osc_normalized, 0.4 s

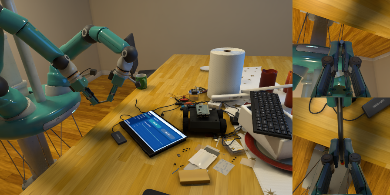R 432 6 148, 44 17 -88, 38 -93 0, 8. L 506 36 161, -46 -19 -87, 38 -93 0, 8. Camera 1025 -678 557, -38 82 -43, 92 38 -8

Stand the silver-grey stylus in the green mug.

[-0.004, -0.002, -0.005, 0.000, 0.000, 0.000, 0.17, 0.000, 0.000, 0.000, 0.000, 0.000, 0.000, 0.99]
